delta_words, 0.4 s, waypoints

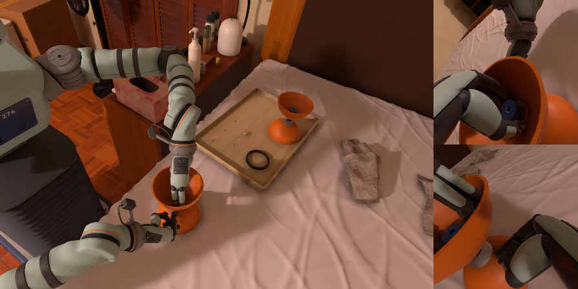R -61 633 316, 21 45 87, 87 33 -38, 0, tips 18 37 67, 14 40 105, 5 37 62. L -47 577 350, 0 100 1, -9 -1 100, 33, tips 13 -16 104, 17 -62 105, 3 -62 105. Base. Camera 687, 7 74 67, 100 -9 0

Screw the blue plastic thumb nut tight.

R right 1 down 7 away 2 tipaway 0t500500501i496519503 L right 2 down 2 near 2 ccw 46 open 1t500500500i500500500m500500500 B500500500
